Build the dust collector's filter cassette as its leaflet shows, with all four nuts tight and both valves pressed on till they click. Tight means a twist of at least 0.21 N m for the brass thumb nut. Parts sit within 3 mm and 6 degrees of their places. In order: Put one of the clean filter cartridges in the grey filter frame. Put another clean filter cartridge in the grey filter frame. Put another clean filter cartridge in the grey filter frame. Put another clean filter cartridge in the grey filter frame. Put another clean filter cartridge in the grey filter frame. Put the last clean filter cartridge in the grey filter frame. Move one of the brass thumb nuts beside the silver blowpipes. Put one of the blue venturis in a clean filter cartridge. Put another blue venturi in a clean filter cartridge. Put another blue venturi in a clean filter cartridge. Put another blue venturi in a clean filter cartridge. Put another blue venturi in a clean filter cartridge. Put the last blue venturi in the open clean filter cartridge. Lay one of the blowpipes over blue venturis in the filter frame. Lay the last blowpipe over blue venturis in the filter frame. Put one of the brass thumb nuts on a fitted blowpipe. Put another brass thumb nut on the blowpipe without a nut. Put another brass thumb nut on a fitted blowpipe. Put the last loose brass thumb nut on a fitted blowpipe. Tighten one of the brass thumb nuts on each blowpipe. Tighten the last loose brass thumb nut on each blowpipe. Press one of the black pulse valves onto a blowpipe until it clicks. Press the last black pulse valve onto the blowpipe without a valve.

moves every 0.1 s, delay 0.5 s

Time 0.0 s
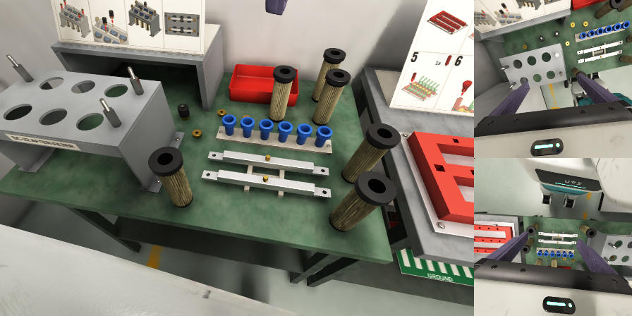C553 R523516285500600500403500525128e585483259 L437516337500600500597500474128e403479278 E515553

hold
R500498500 L500498500
R500493500e500493500 L500493500e500493500
R500486500e500485500 L500485500e499485500
R500479500e500479500 L500479500e500479500
R500474500e498477500 L500475500e502477500
R500474500e498477499 L500474500e503477500
R500477500e499479500 L500477500e502479500
R500480500e500480500 L500480500e500480500
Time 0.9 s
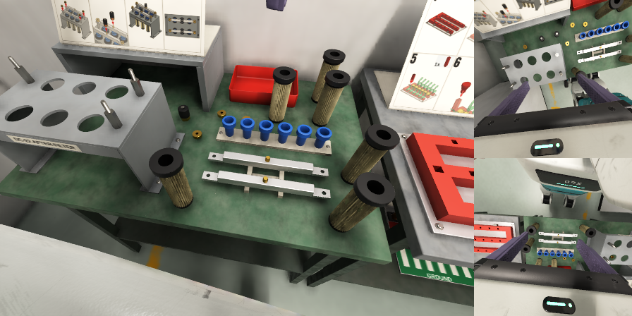C553 R523515285500600500403500525128e585484259 L437516337500600500597500474128e403480277 E515553

R500481500e500480500 L500481500e499480500
R500481500e501480500 L500481500e499480500
R500480500e501480500 L500480500e499480500
R500479500e500479500 L500479500e500479500
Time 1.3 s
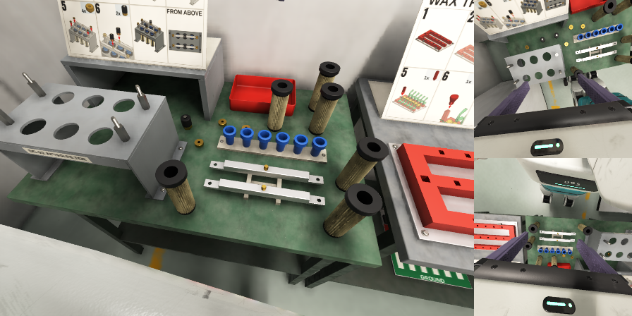C553 R523514285500600500403500525128e584484259 L437514337500600500597500474128e404480278 E515553

R500479500e500479500 L500480500e500479500
R500481500e501480500 L500481500e499480500
R500487500e503482501 L500486500e496482500
R500493500e503490501 L500493500e497489500
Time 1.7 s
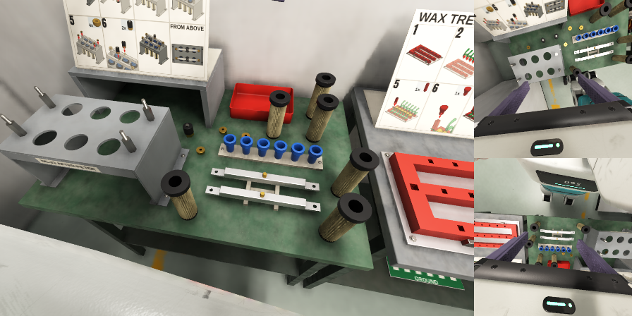C553 R523514285500600500403500525128e584484259 L437515337500600500597500474128e404480278 E515553

hold
hold
hold
hold
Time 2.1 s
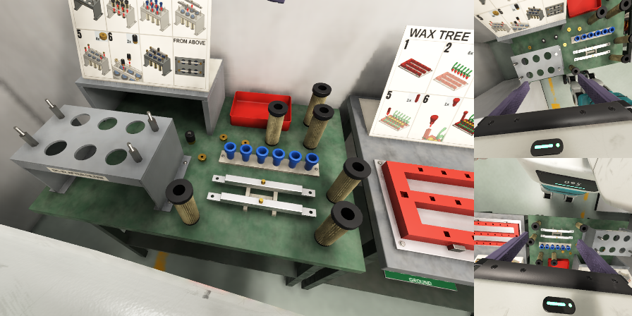C553 R523515285500600500403500525128e584484259 L437515337500600500597500474128e403480278 E515553

R500500500
B500500502
B500500508
B500500515
B500500522
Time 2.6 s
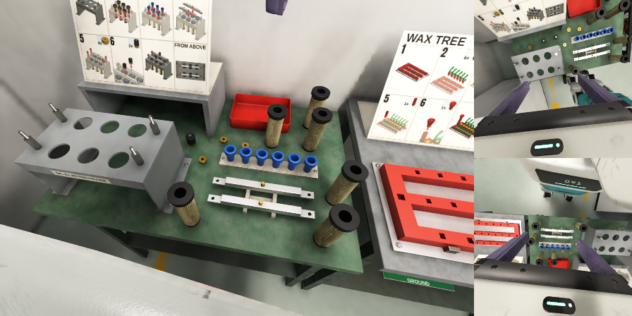C553 R523516285500600500403500525128e585483259 L437517337500600500597500474128e403480278 E515553

L499500500 B500500528
L499500500 B500500535
R499500500 B500500541
B500500547
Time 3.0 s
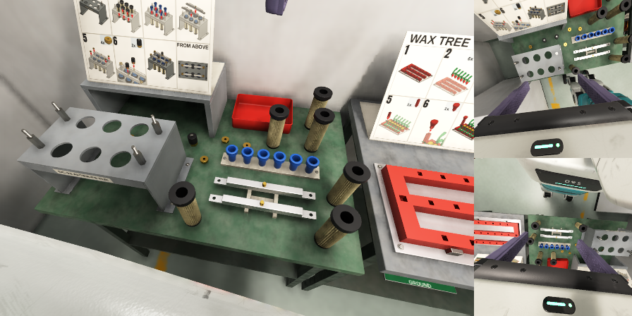C553 R523516285500600500403500525128e585483259 L437516337500600500597500474128e403480278 E515553

L499500499 B500500553
B500500558
B500500563
B500500568
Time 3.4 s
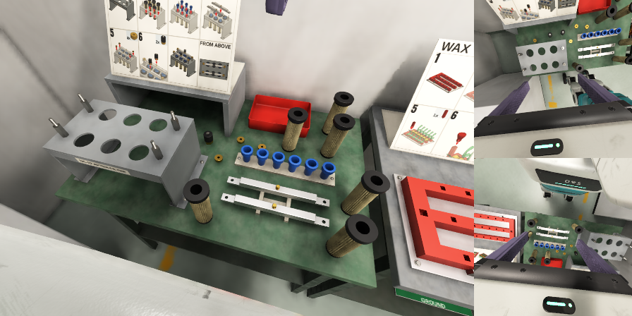C553 R523516285500600500403500525128e585483258 L436516337500600500597500474128e404480279 E515553

B500500572
B500500575
B500500577
B500500580
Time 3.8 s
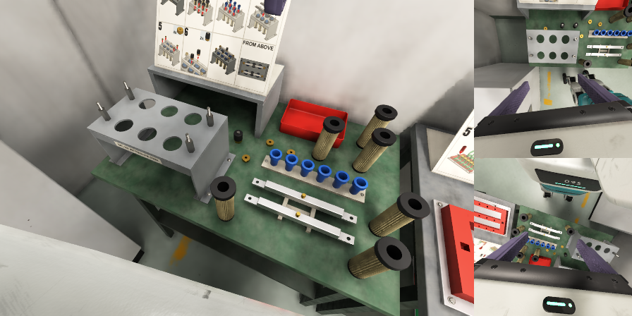C553 R523516285500600500403500525128e586483257 L436517337500600500597500474128e404480279 E515553

L499500500 B500500582
B500500583
B500500584
B500500584
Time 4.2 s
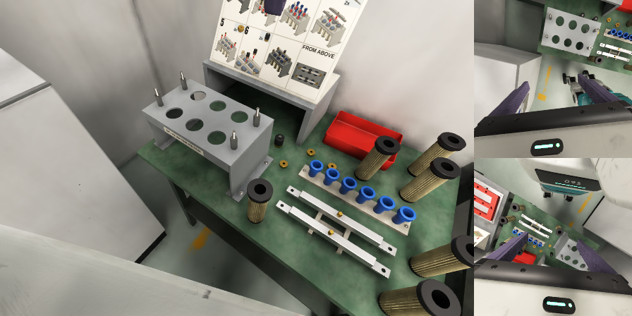C553 R523516285500600500403500525128e586483257 L436517337500600500597500474128e404480280 E515553

B500500583
B500500582
B500500580
B500500578
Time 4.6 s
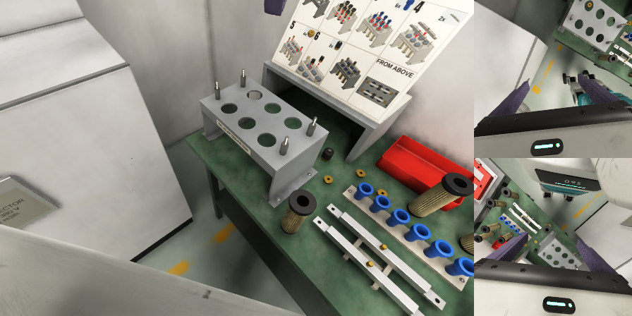C553 R523516285500600500403500525128e586483257 L436517337500600500597500474128e404480280 E515553

B500500575
B500500572
B500500568
B500500563
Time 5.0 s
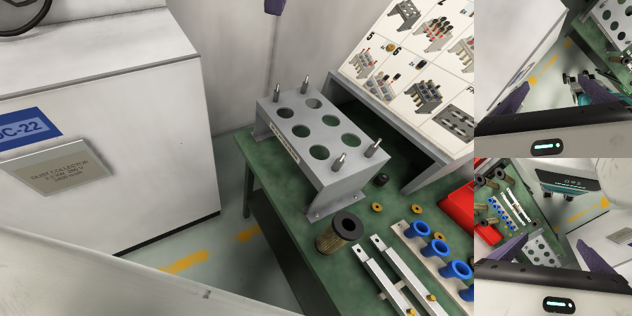C553 R523516285500600500403500525128e586483257 L436517337500600500597500474128e404480280 E515553

L501499500 B500500558
B500500553
L501500500 B500500548
B500500542
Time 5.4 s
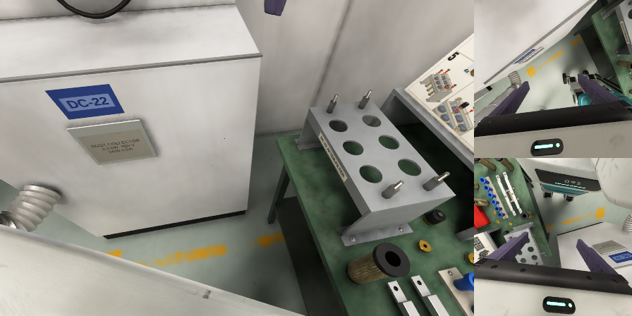C553 R523516285500600500403500525128e586483257 L436517337500600500597500474128e404480280 E515553

B500500536
B500500529
L501500500 B500500522
B500500515
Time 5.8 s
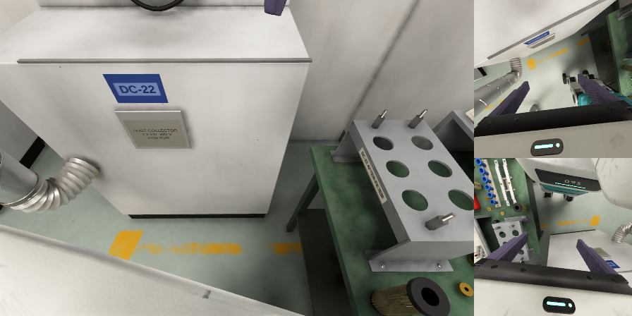C553 R523516285500600500403500525128e585483258 L436516337500600500597500474128e404480279 E515553

R501500500 B500500508
L501500500 B503500503
B512500500
B525500500
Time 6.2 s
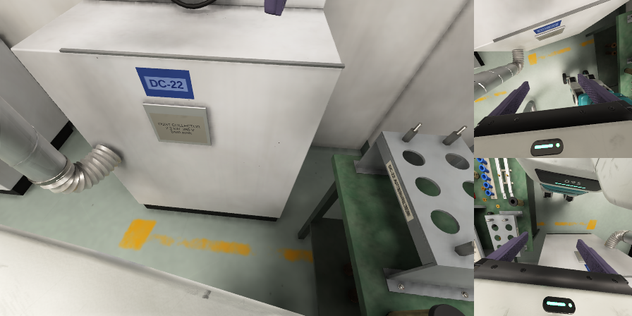C553 R523516285500600500403500525128e585483259 L436516337500600500597500474128e403480278 E515553

B539500500
B550500500
B557500499
B560500499
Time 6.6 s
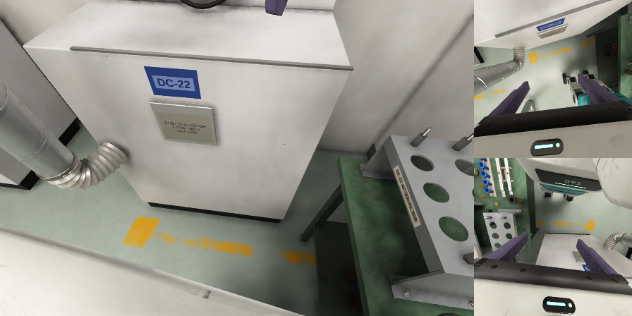C553 R523516285500600500403500525128e585483259 L437516337500600500597500474128e402480277 E515553

B559500500
B554500500
B546500500
B536500500
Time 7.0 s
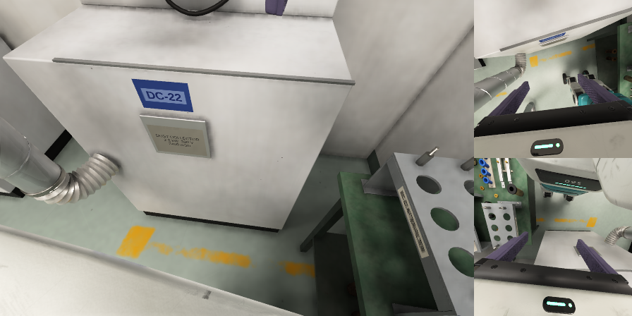C553 R523516285500600500403500525128e584483256 L437516337500600500597500474128e402480274 E515553

B523500500
B509500499
B500500495
B498500487
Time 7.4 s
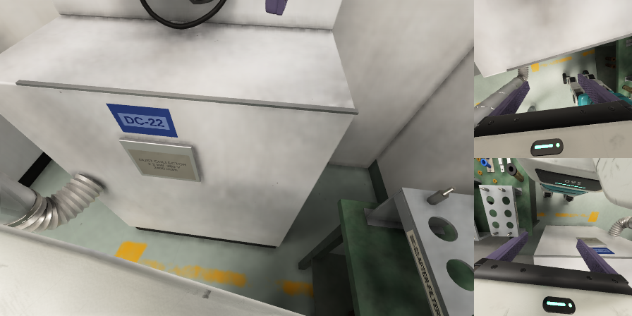C553 R523516285500600500403500526128e584483256 L436517337500600500597500474128e402479274 E515553

B500500477
L502501503 B501500467
B501500458
R501500499 B500500450
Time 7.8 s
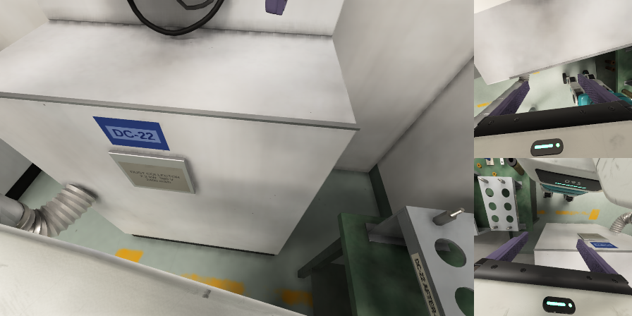C553 R523516285500600500403500525128e585483259 L436517337500600500597500474128e402479277 E515553

B500500442
L501499500 B500500436
L501500501 B501500431
R501500500 B501500427
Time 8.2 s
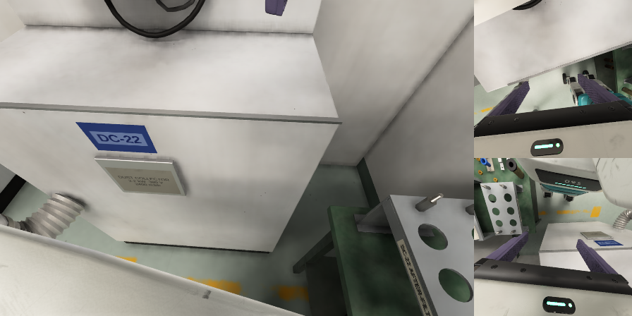C553 R523516285500600500403500525128e584483261 L437517337500600500597500474128e402479276 E515553

B500500423
B499500421
B500500420
B500500420
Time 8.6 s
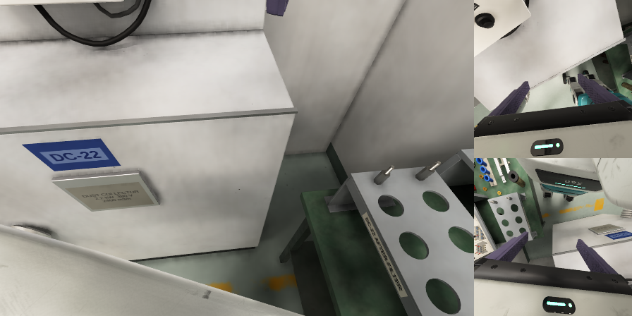C553 R523516285500600500403500525128e584483262 L437516337500600500597500474128e401479275 E515553

B500500421
B500500424
B500500428
B500500433
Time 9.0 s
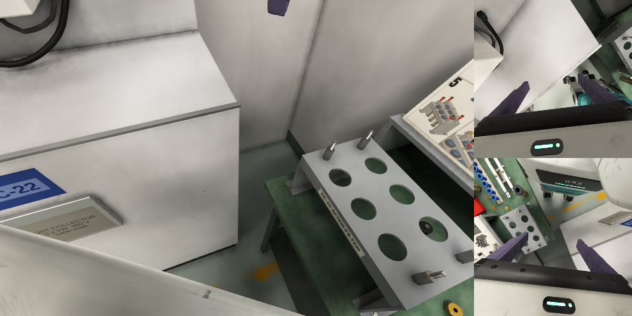C553 R524516284500600500403500525128e584483262 L437516337500600500597500474128e401479275 E515553

B500500439
B500500446
B500500454
R499500500 B500500462
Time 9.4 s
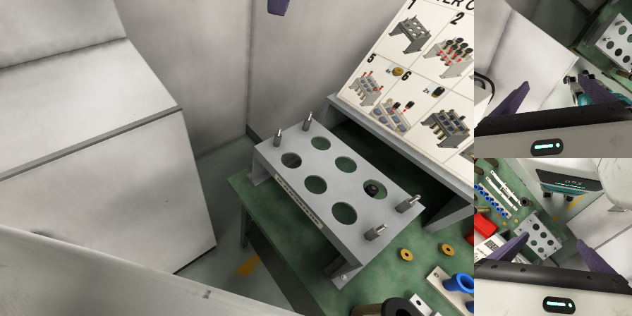C553 R524516284500600500403500525128e584484262 L437516337500600500597500474128e401479275 E515553

B500500471
L499500500 B500500480
L499500499 B500500490
R499500500 L498500499
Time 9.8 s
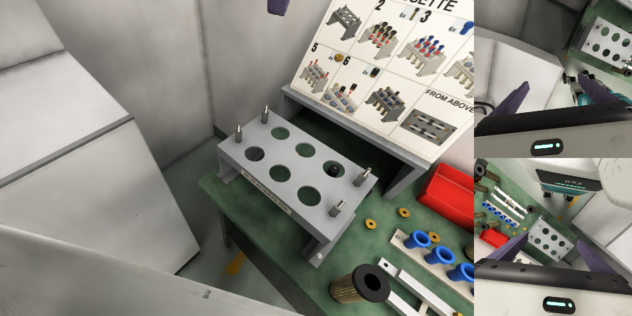C553 R524516284500600500403500525128e584483261 L437516337500600500597500474128e402479276 E515553

hold
hold
hold
hold
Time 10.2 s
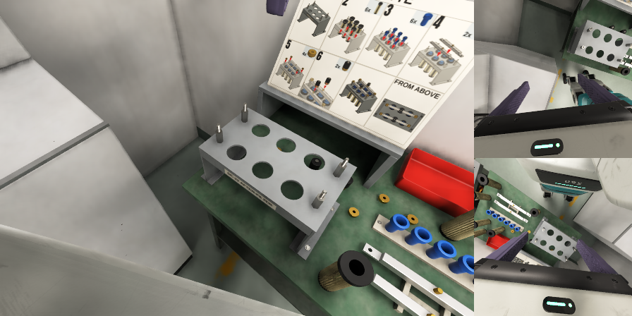C553 R523516285500600500403500525128e585483260 L437516337500600500597500474128e403479277 E515553

E491497
E473491
E455486
E452485
hold
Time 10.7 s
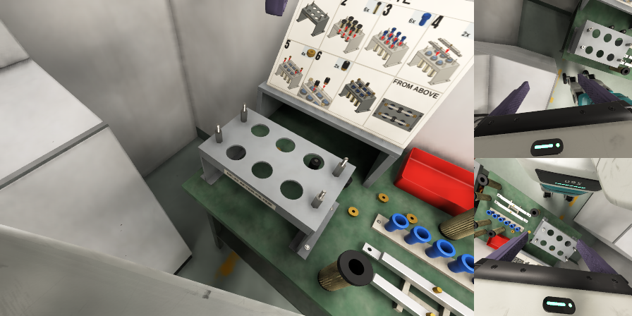C553 R523516285500600500403500525128e585483259 L436516337500600500597500474128e403480278 E515553

hold
hold
hold
hold
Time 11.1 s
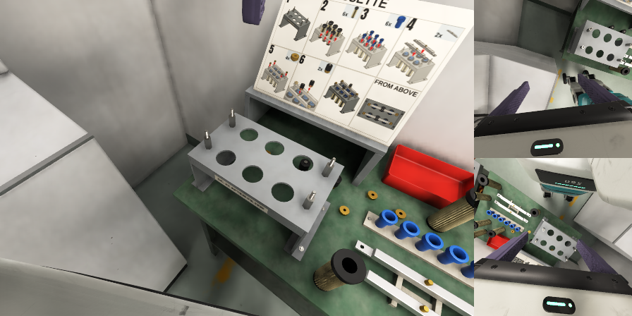C551 R518516286500600500401500517128e582484267 L427517331500600500599500483128e399480268 E510551

hold
hold
R503493502e501493492 L494512497
R508488505500501500500e504487485 L487524494
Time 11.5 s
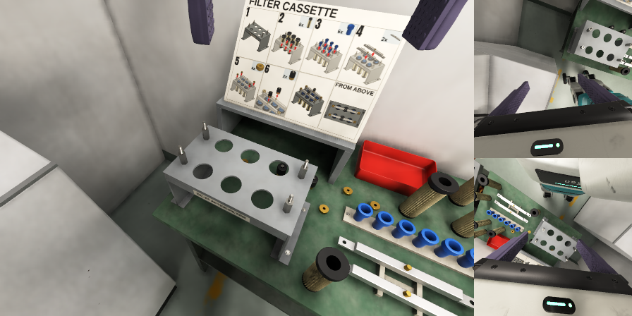C549 R512517287500600500400500505128e577485275 L416518322500600500600500494128e395481256 E503549

R518497512500502500500e515489482 L483534493
R530511519500503500500e526494482 L484540493
R538520524500504500500e531499483 L489542495
R540524524500505500460e532507490 L492540497
R540526522501505500460e532515497 L495532498
R540527521501504500460e531519499 L498522499
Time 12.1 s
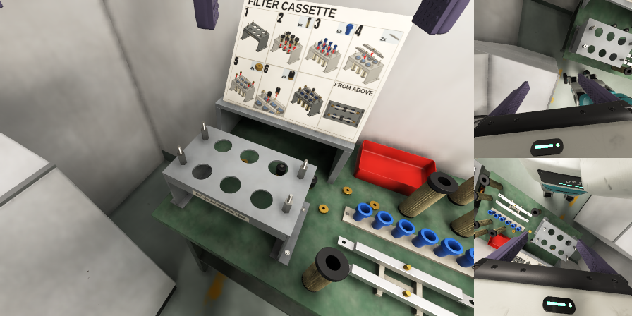C549 R513514288500600500400500506128e578482272 L413523320500600500600500495128e391483254 E503549

R541528520500504499500e529520498 L500511500
R541529519500505499477e527521497
R540528518500505500500e527521495 L500500500
R541528517500504500500
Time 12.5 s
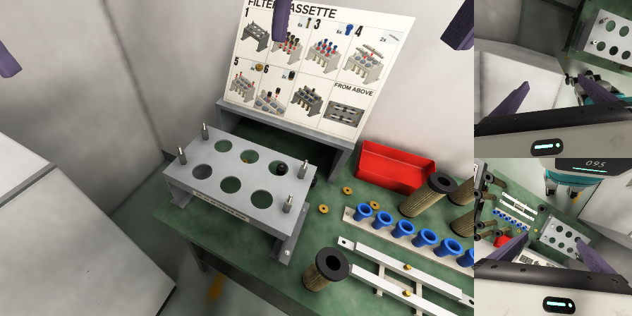C549 R528522298500600499401500512128e590482266 L408541318500600500600500495128e381492250 E503549

R541529515500504499500
R541529514500505499500
R541529513501505500500
R542529513501505500500e520519488
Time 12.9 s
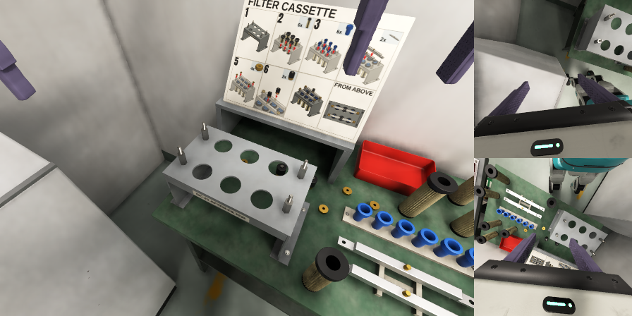C549 R546534307500600500402500518088e604491265 L407547318500600500600500495128e379494250 E503549

R543530511500504499500e517517488
R542530510500504499500
R542530509500505499500
R542531508500505500500
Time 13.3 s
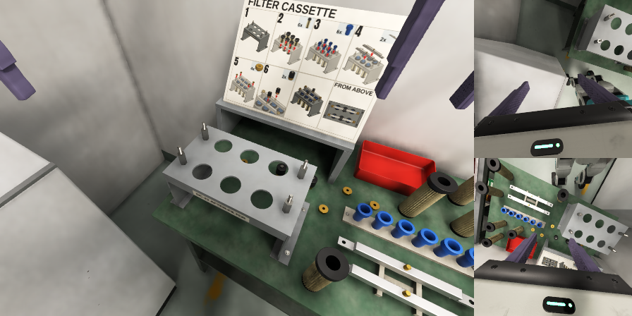C549 R564547313500600499403500525084e615501262 L407547318500600500600500495128e379494250 E503549

R542531507501504500500
R542531506501504499500
R541532505500505499500
R541533504500505499500e507512491
